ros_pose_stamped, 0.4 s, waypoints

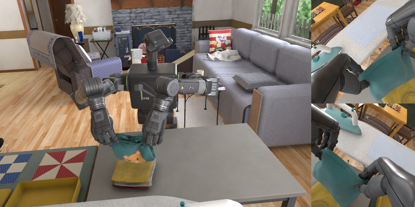R 655 -99 1032, -21 20 -96, 96 21 -17, 2, tips 17 35 125, 26 50 126, 5 54 128, -13 47 121, -28 49 109. L 654 32 1031, -22 -20 -95, -96 21 17, 1, tips 16 -36 125, 21 -52 126, 4 -52 125, -12 -47 121, -28 -49 110. Base. Camera 1415 147 1547, -90 -9 -42, -8 100 -4
right_pose: {position: {x: 0.6549, y: -0.0991, z: 1.0316}, orientation: {x: -0.629, y: -0.764, z: -0.010, w: 0.145}}
right_gripper: {position: 0.0017}
right_thumb: {thumb_x: 0.0165, thumb_y: 0.0351, thumb_z: 0.1252}
right_index: {index_x: 0.0259, index_y: 0.0499, index_z: 0.1256}
right_middle: {middle_x: 0.0052, middle_y: 0.0537, middle_z: 0.1276}
right_ring: {ring_x: -0.0128, ring_y: 0.0472, ring_z: 0.1214}
right_little: {little_x: -0.0277, little_y: 0.0491, little_z: 0.1094}
left_pose: {position: {x: 0.6535, y: 0.0316, z: 1.0306}, orientation: {x: 0.627, y: -0.765, z: 0.009, w: 0.150}}
left_gripper: {position: 0.0012}
left_thumb: {thumb_x: 0.0157, thumb_y: -0.0357, thumb_z: 0.1251}
left_index: {index_x: 0.0209, index_y: -0.0519, index_z: 0.1261}
left_middle: {middle_x: 0.0042, middle_y: -0.0518, middle_z: 0.1255}
left_ring: {ring_x: -0.0125, ring_y: -0.0468, ring_z: 0.1215}
left_little: {little_x: -0.0281, little_y: -0.0491, little_z: 0.1096}
base: {forward: 0.0000, left: 0.0000, turn_left: 0.000}

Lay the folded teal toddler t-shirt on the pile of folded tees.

right_pose: {position: {x: 0.6621, y: -0.1022, z: 1.0311}, orientation: {x: -0.629, y: -0.769, z: -0.029, w: 0.111}}
right_gripper: {position: 0.0000}
right_thumb: {thumb_x: 0.0181, thumb_y: 0.0641, thumb_z: 0.1127}
right_index: {index_x: 0.0197, index_y: 0.0359, index_z: 0.1196}
right_middle: {middle_x: 0.0051, middle_y: 0.0417, middle_z: 0.1217}
right_ring: {ring_x: -0.0128, ring_y: 0.0479, ring_z: 0.1213}
right_little: {little_x: -0.0276, little_y: 0.0491, little_z: 0.1094}
left_pose: {position: {x: 0.6602, y: 0.0281, z: 1.0286}, orientation: {x: 0.626, y: -0.769, z: 0.039, w: 0.124}}
left_gripper: {position: 0.0000}
left_thumb: {thumb_x: 0.0182, thumb_y: -0.0643, thumb_z: 0.1132}
left_index: {index_x: 0.0194, index_y: -0.0345, index_z: 0.1189}
left_middle: {middle_x: 0.0049, middle_y: -0.0444, middle_z: 0.1217}
left_ring: {ring_x: -0.0123, ring_y: -0.0464, ring_z: 0.1213}
left_little: {little_x: -0.0280, little_y: -0.0490, little_z: 0.1096}
base: {forward: -0.0001, left: 0.0001, turn_left: 0.000}
